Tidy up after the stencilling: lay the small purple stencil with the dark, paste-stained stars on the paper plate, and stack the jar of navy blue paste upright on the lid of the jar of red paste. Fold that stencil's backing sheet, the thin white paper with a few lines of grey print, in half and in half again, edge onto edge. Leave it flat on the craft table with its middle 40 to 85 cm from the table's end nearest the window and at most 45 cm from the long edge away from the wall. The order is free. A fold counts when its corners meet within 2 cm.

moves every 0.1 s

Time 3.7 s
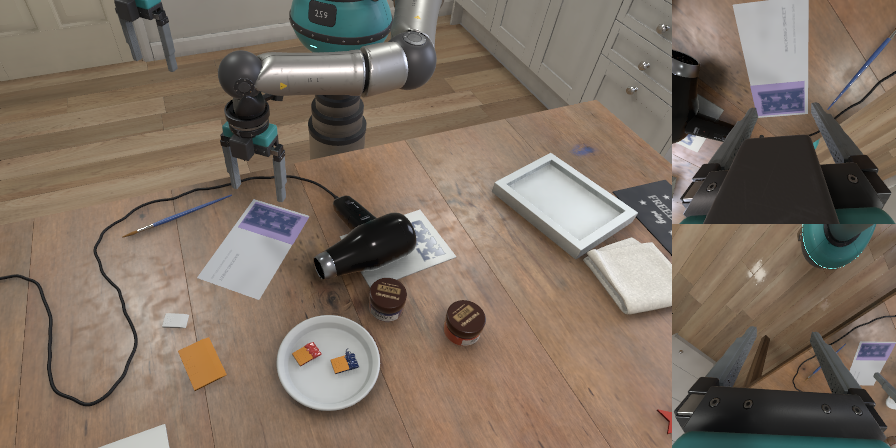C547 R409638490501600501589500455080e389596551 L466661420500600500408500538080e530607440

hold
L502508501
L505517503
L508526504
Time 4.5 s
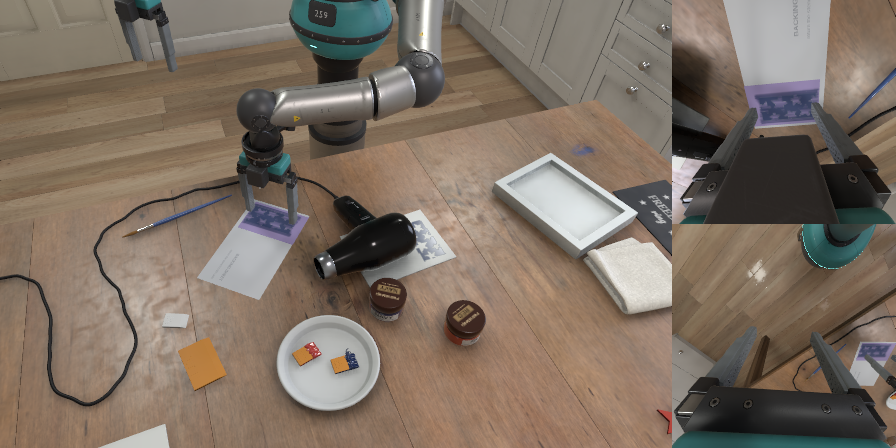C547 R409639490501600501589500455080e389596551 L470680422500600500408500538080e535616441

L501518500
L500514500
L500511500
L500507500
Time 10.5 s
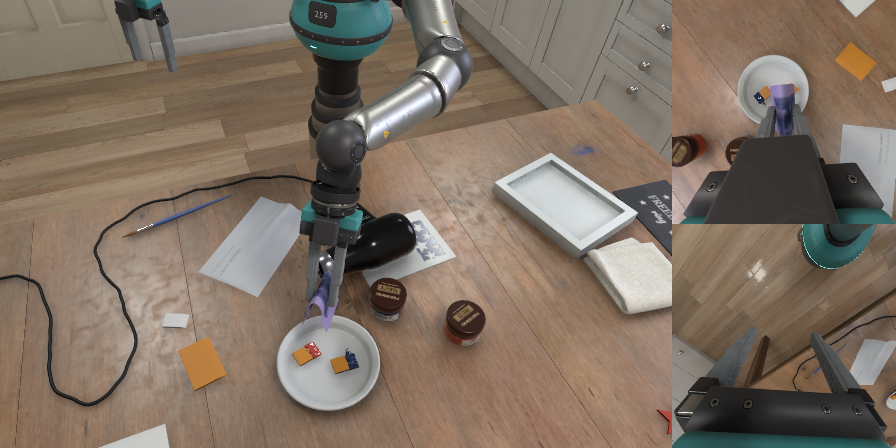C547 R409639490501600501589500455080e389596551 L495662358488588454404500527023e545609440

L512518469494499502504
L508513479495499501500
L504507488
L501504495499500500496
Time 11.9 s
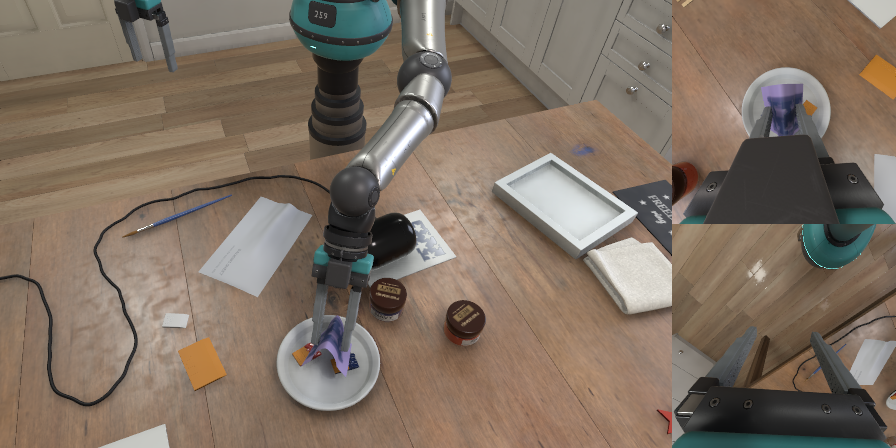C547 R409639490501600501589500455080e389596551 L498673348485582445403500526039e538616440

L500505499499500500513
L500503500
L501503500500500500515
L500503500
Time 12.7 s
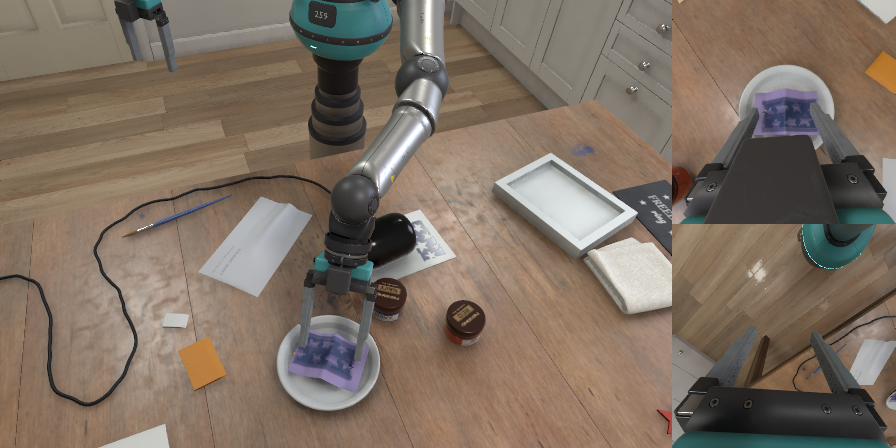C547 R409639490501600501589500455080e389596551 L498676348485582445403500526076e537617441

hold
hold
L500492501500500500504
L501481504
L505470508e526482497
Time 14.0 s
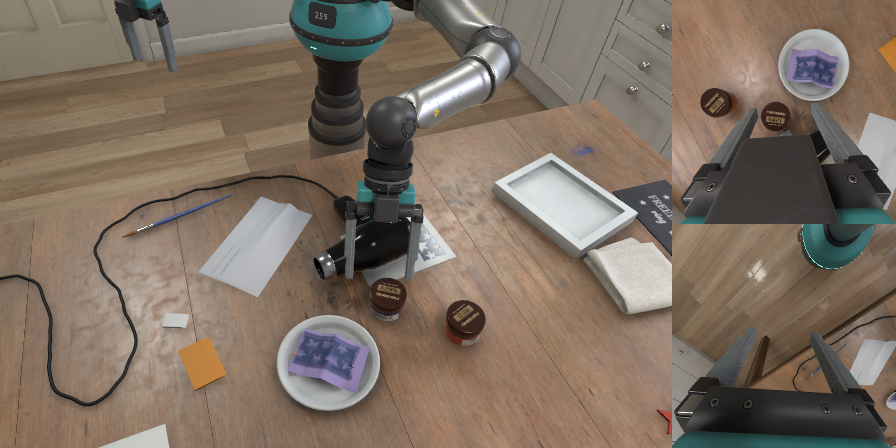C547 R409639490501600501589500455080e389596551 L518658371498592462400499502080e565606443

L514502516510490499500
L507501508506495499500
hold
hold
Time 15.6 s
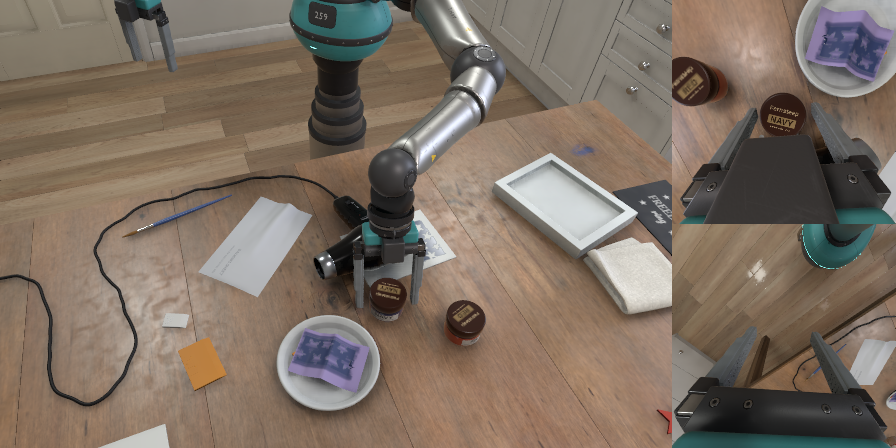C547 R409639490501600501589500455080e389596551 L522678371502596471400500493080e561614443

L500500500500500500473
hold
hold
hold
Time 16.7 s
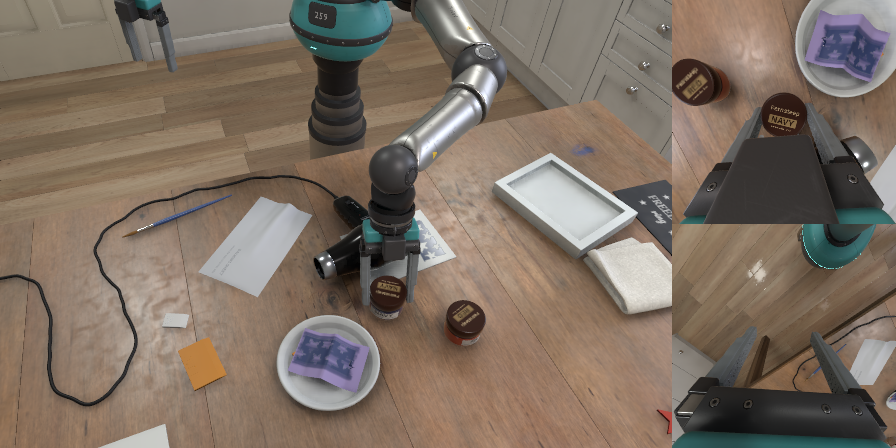C547 R409639490501600501589500455080e389596551 L522675371502596471400500493061e561614443

L506468498e505483500
L510463497
L513470496
L513481495
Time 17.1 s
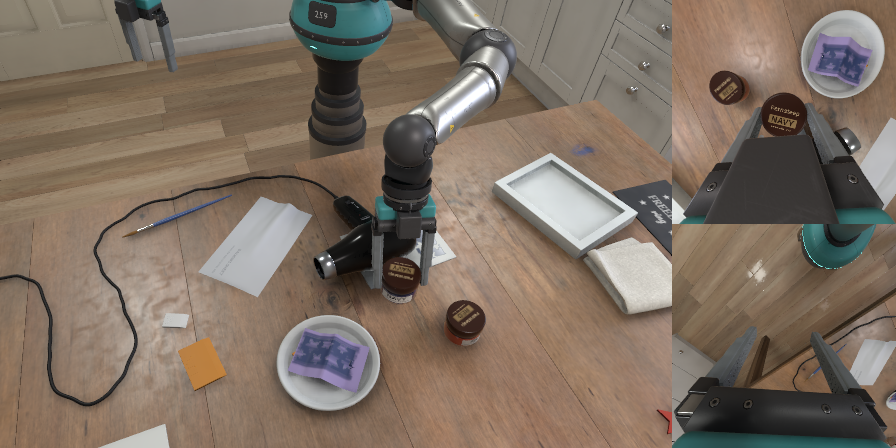C547 R409639490501600501589500455080e389596551 L526662370502596471400500493061e563607443

L508491497
hold
hold
L500500500
L501500499
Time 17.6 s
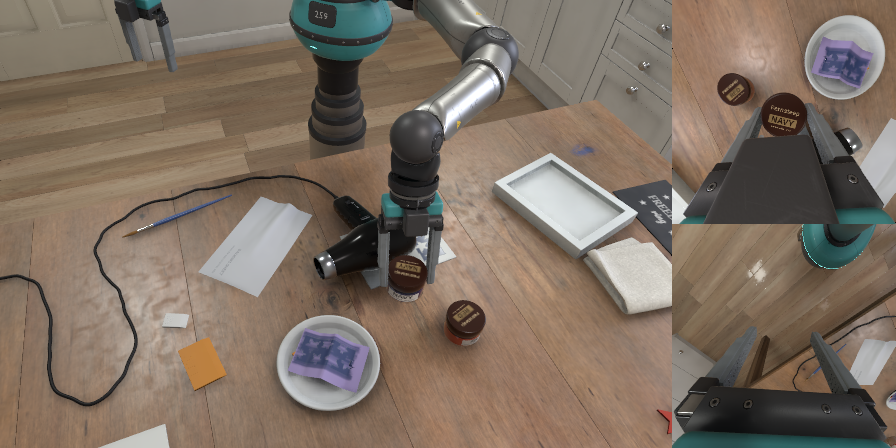C547 R409639490501600501589500455080e389596551 L528661369502596471400500493060e564606443

L508500497
L516500495
L524500492
L529500489
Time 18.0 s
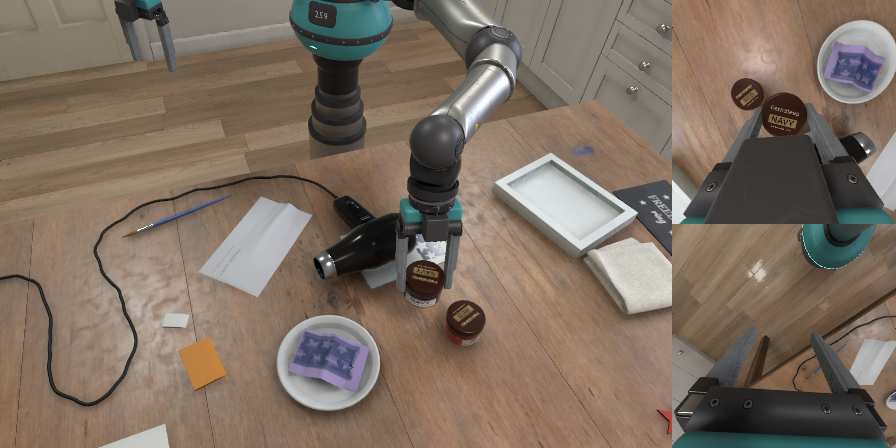C547 R409639490501600501589500455080e389596551 L536661366502596471400500493061e565606443

L532500488
L532501489
L529502490
L525504491
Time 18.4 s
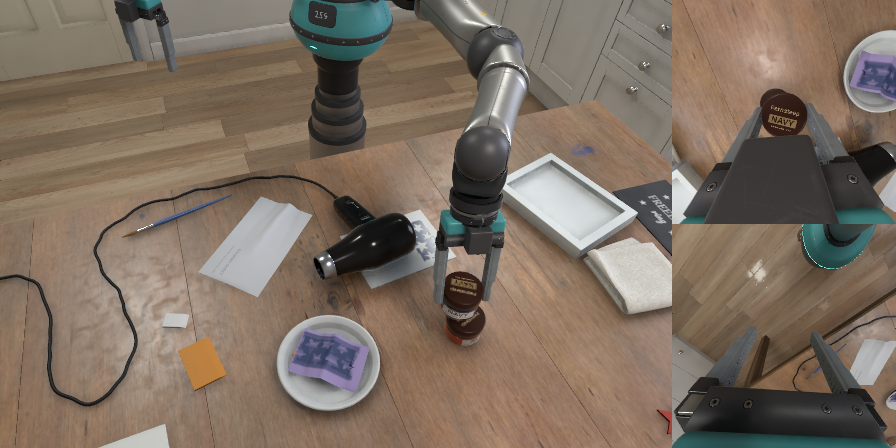C547 R409639490501600501589500455080e389596551 L549662361502596471400500493061e566606444

L515509494
L506512498
L501510499
L501507500500499500519
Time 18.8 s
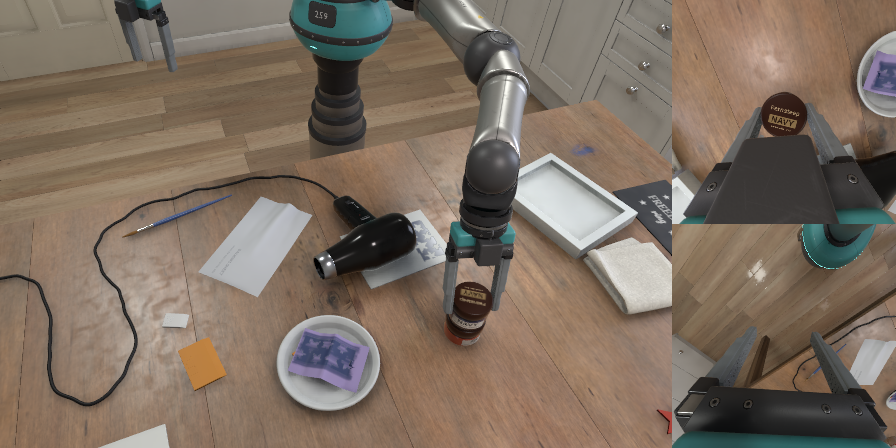C547 R409639490501600501589500455080e389596551 L552666360502596471400500493060e565608443

L500504500
hold
hold
hold
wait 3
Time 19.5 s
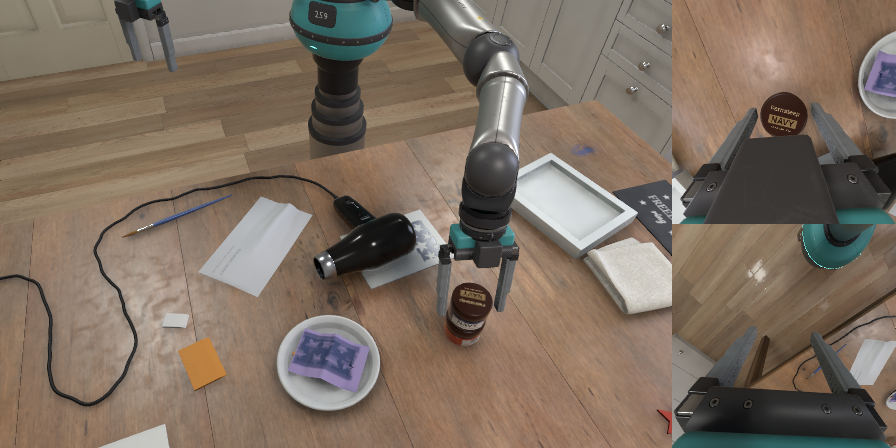C547 R409639490501600501589500455080e389596551 L552667360502596471400500493079e565609443

L500489503
L498477506
L492467511e514485505
L482465516e513485505
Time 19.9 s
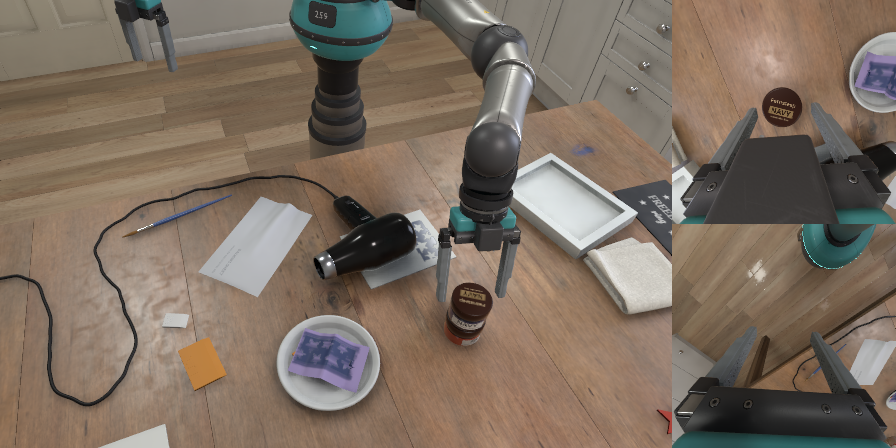C547 R409639490501600501589500455080e389596551 L551660362502596471400500492079e569605445

L466474521500501500500e507490503
L451487523501502500500e498496499
L445496525503504500500e488498495
L444499526504506500500e483498493
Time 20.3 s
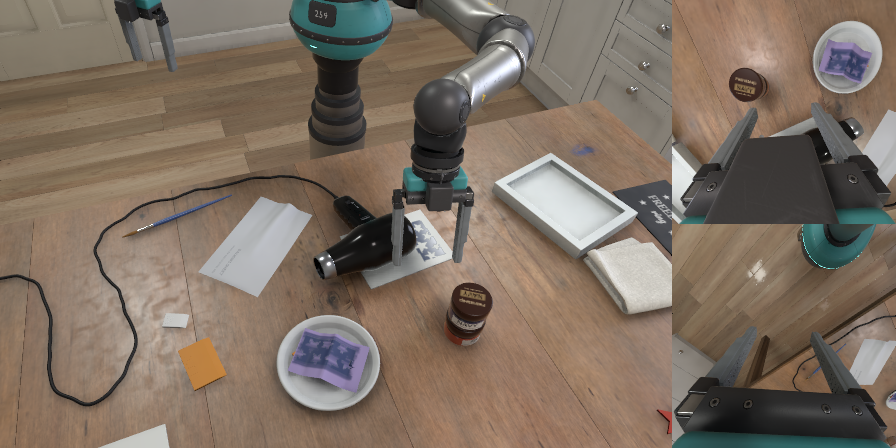C547 R409638490501600501589500455080e389596551 L531650373502596472400501496079e569602445

L444501526506510499500
L444503527508513499500
L444504527508514499500
L445504527508514499500
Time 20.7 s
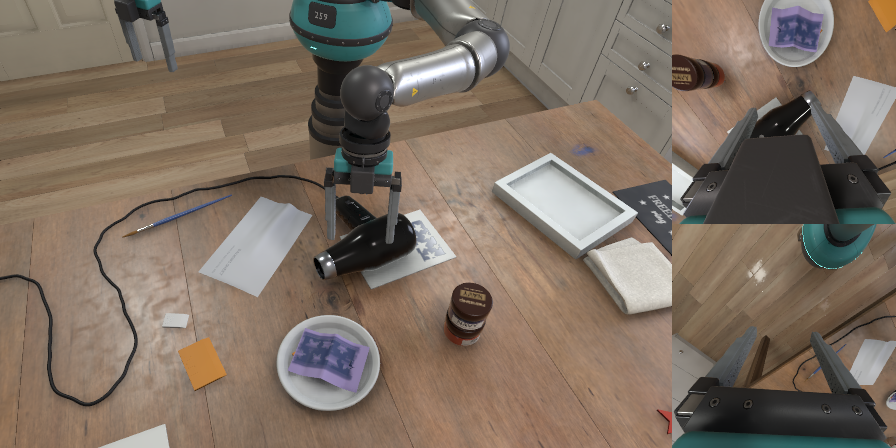C547 R409638490500600501589500455080e389596551 L507651385500598482401502514079e557602441

L445504527508514499500
L445506527508514499500e457498496
L448509525507512499500
L451513523506510499500
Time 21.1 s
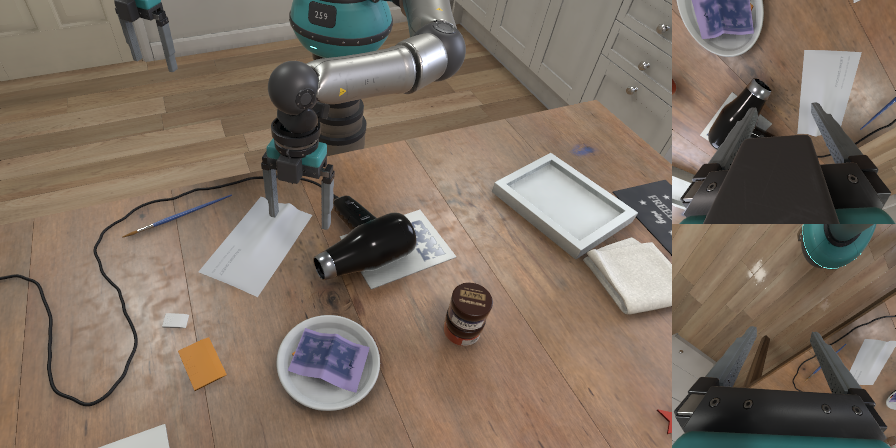C547 R409638490500600501589500455080e389596551 L483654397499600494406501534079e539602439

L455518522505508499500
L459520519503507500500
L469517514502505500500
L480512509
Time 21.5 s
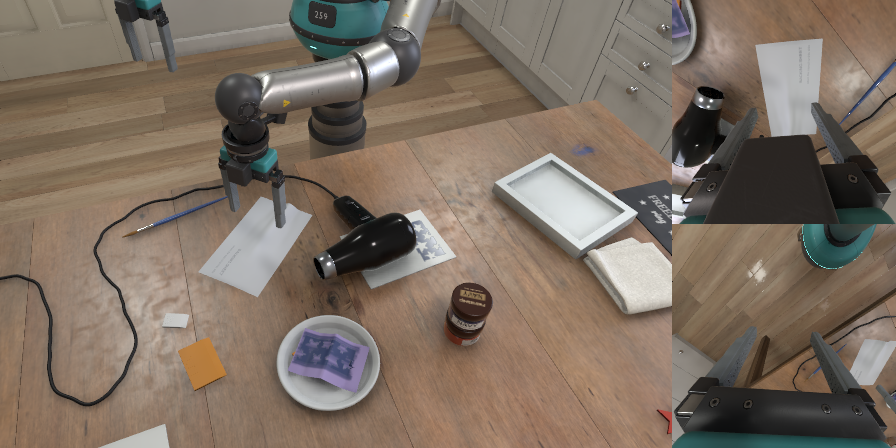C547 R409639490500600501589500455080e389596551 L466662405500600500410500544079e523606442

L490506505501501500500
hold
hold
hold
hold
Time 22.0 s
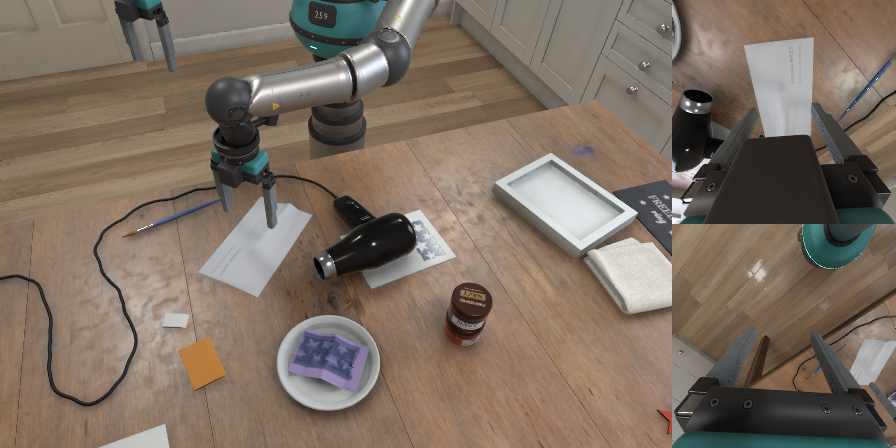C547 R409639490501600501589500455080e389596551 L463663407500600501410500544079e520607442

L501510502
L502521504
L503531505
L503535506e506515500
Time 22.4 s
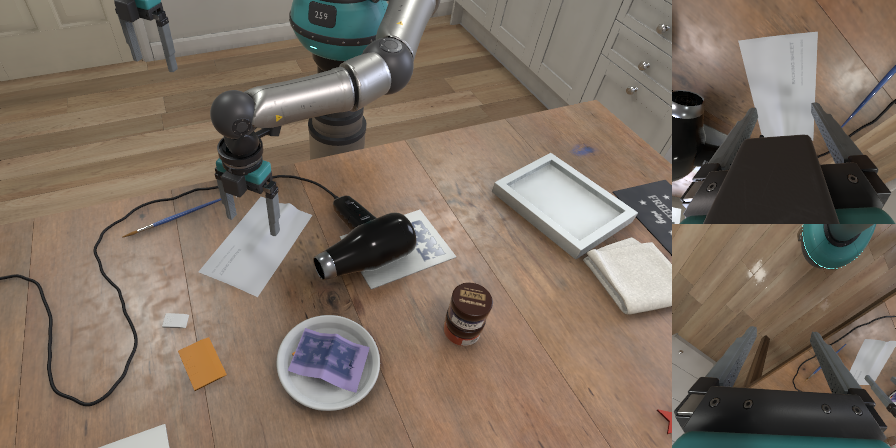C547 R409639490501600501589500455080e389596551 L464672408500600500410500544079e522612442

L502532504
L500525501
L499519500
L500514500
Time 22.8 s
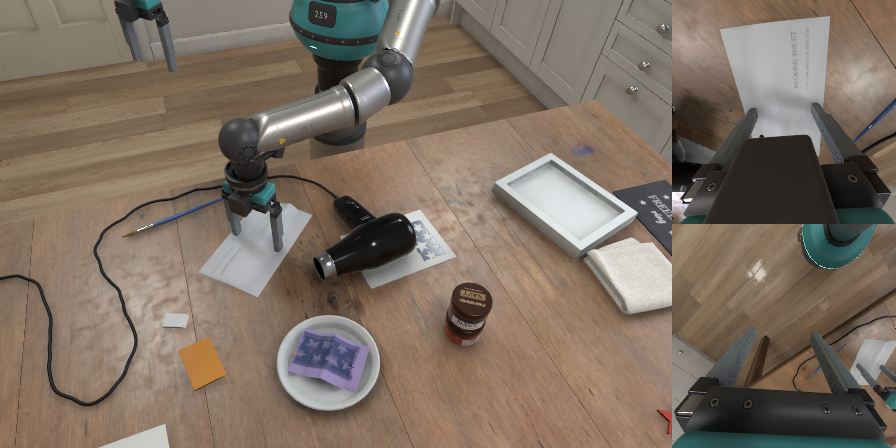C547 R409639490501600501589500455080e389596551 L464683409500600501410500544079e522617443

L501508500
hold
L501506500500500500490
L501506500500500500490
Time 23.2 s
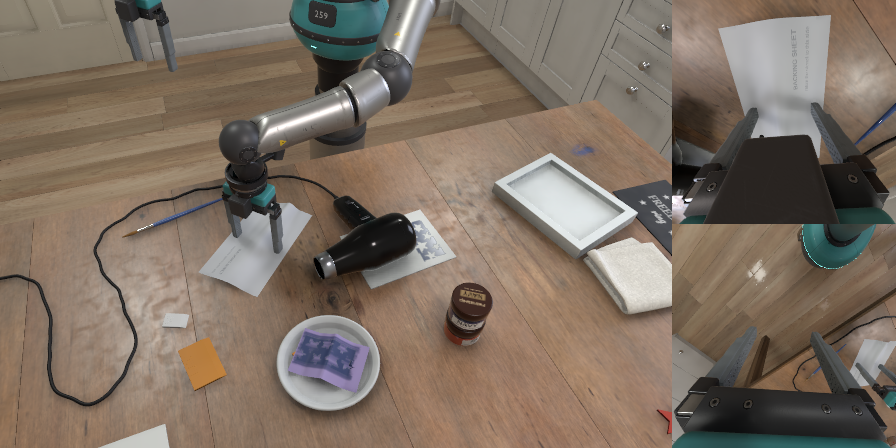C547 R409639490501600501589500455080e389596551 L464684409500600500410500544074e522617443

L501506501501500500490
L501506501501500500490
L501506501500500500490
L500506501500500500490
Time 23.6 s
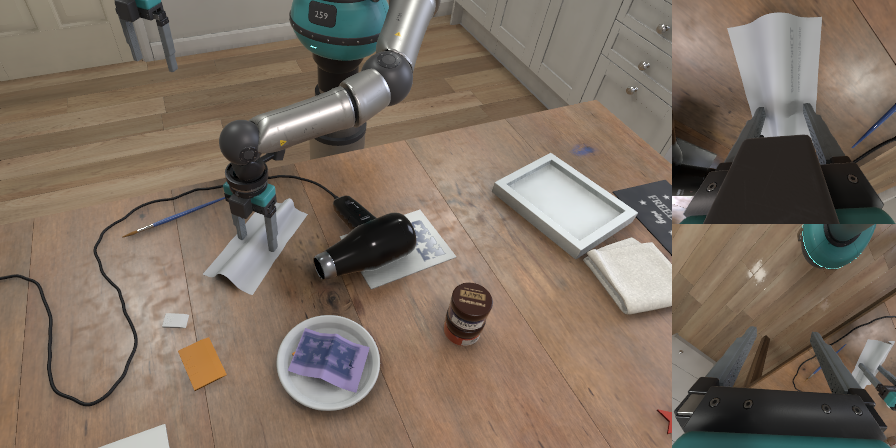C547 R409639490501600501589500455080e389596551 L464684409500600499410500544054e522617443

L501506501501500500490
L501506501501500500490
L501506501501500500494
hold
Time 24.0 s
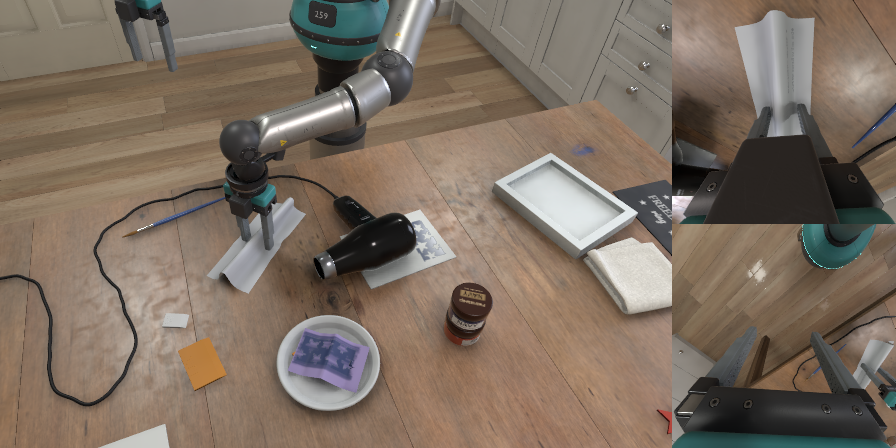C547 R409638490501600501589500455080e389596551 L464684409500600500410500544039e522617443

hold
hold
L500501501500500500492
L500492501
L501482500501499500490
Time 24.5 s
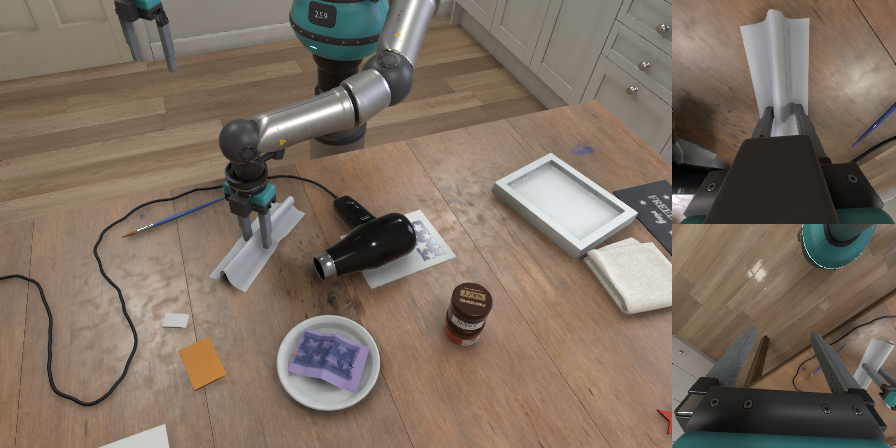C547 R409639490501600501589500455080e389596551 L464683409500600500410500544031e523617443

L500475500
L500475500500500500490
L500475500500500500490
L500476500500500500494
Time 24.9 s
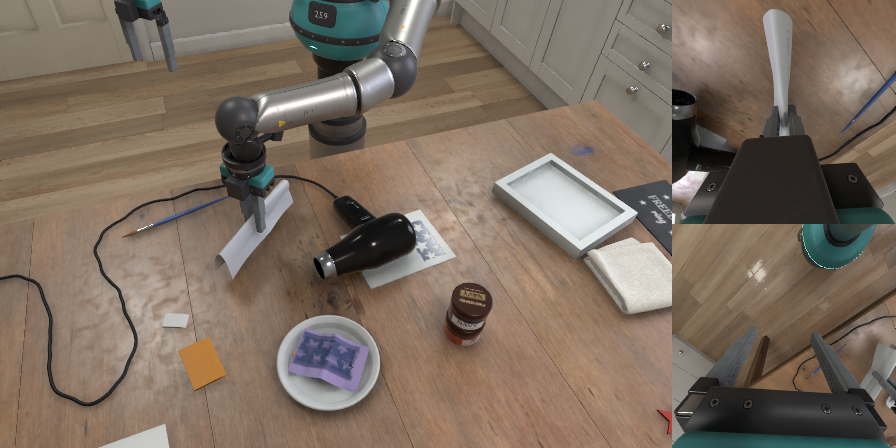C547 R409638490501600501589500455080e389596551 L464672409500600500410500544011e524612442

L500479500
L500485500
hold
hold
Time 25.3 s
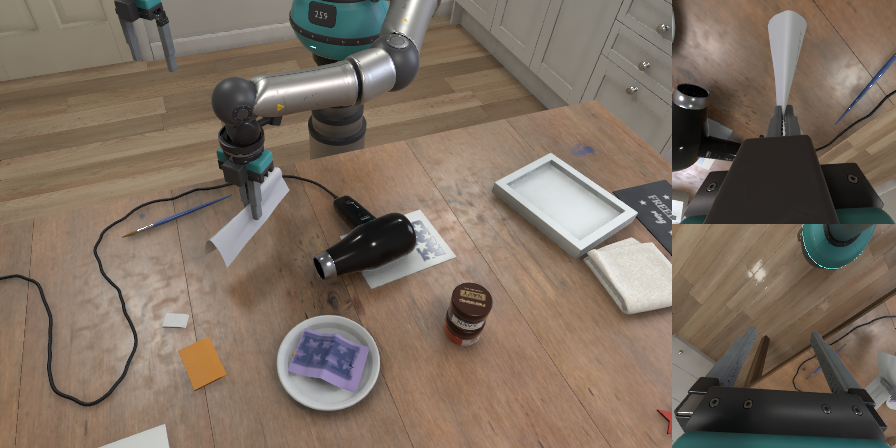C547 R409638490501600501589500455080e389596551 L464665409500600500410500544003e524609442

hold
L500500500500500500495
hold
hold
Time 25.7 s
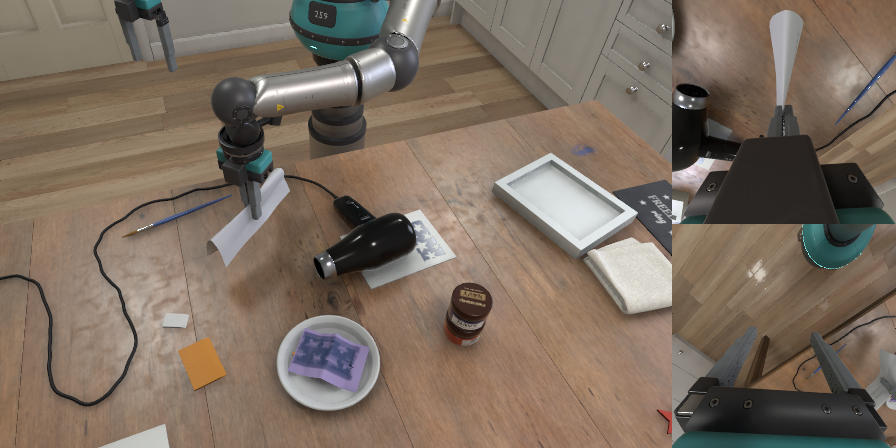C547 R409639490501600501589500455080e389596551 L464665409500600500410500544002e524609442

hold
hold
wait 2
R504499497501504495500 L499490504502500504500e509494498
R508499493502508488500 L498477509504500509500
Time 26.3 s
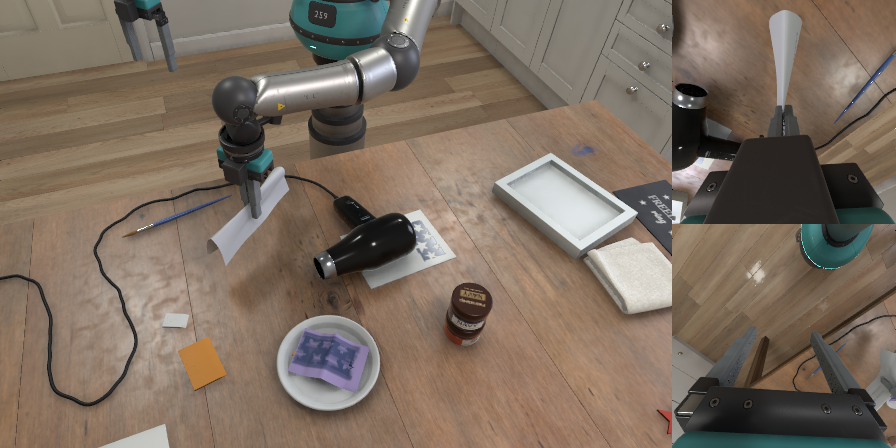C547 R410638489504600501588498453080e389596550 L464663410498600501410497544002e525608441

R513498490502512480500 L498465516508501516500
R516497488503516474500 L498459524511501521500
R517495485504517472500 L498459528512500524500
R518494484504518472500 L498462530513500525500
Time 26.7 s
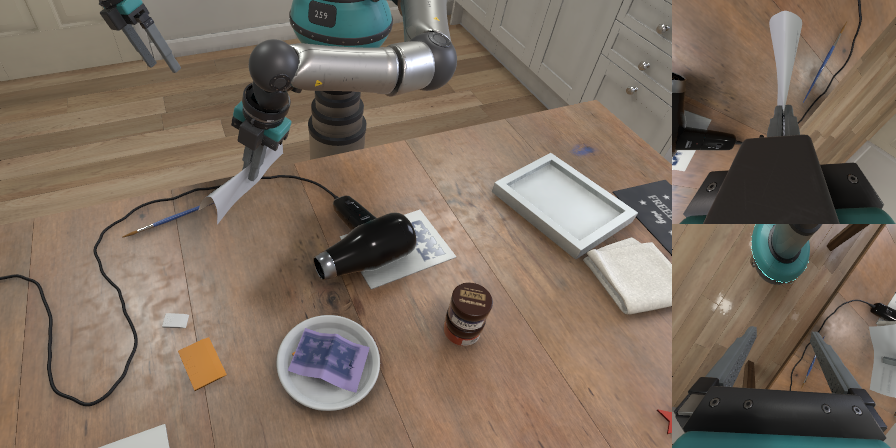C547 R416637484539592501569472434080e388599548 L463647419469594515416466542002e541607439

R518494484504518471500 L498466531513501525500
R516493484504518471500 L499468532513501525500e538514506
R515492483504518472500 L499470532513501525500e537517509
R515492482505518472500 L500471532514501526500e534519511
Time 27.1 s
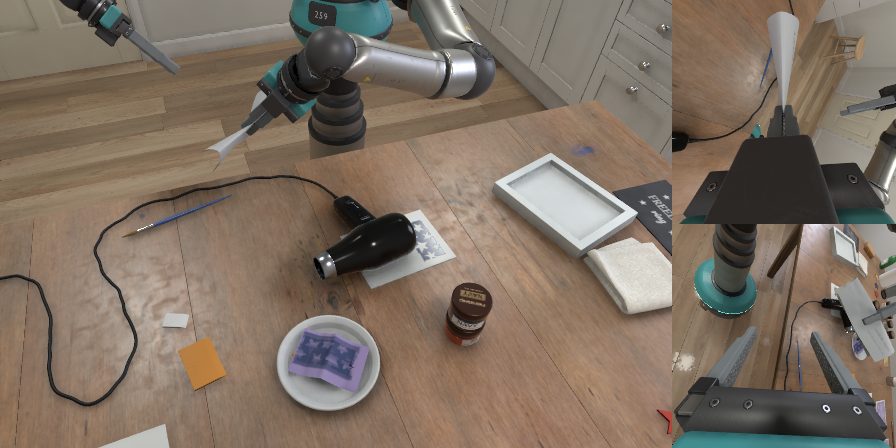C547 R423634477570571492536455418080e388604548 L463634431441575529433434534002e557613442

R515492482508518472500 L500471532513501526500
R514492483511517472500 L500471530512501525500
R513492483513515473500e501510501 L501475525511501521500
R513492483515514474500e501509500 L501482518508501515500
